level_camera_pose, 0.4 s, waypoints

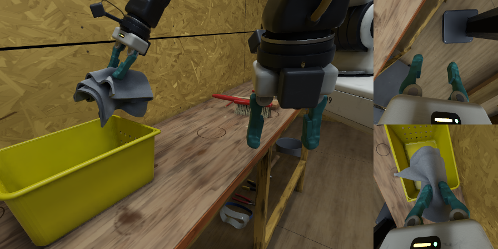R -168 59 512, -54 83 -16, -69 -32 65, 11. L 109 121 247, 3 98 18, 98 0 -18, 50. Camera 331, -3 37 93, 100 7 0
R458515378446583484431468565011 L527530312503598518598500482050

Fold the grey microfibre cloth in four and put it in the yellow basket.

R479516392450585482430473566009 L527530312503598517598500482050
